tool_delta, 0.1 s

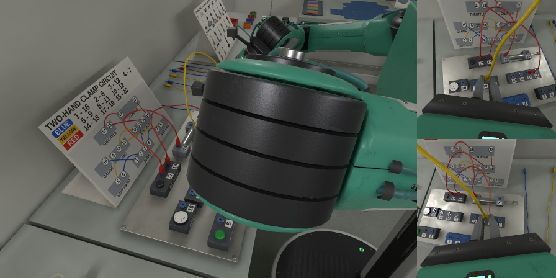R 51 447 767, -59 81 1, 2 0 100, 12. L -25 471 544, -48 81 35, 59 0 81, 12. Base. Camera 684, 0 65 76, 100 1 0

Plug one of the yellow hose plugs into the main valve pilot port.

R488495513500500500488 L482504536499500501488 B500500500
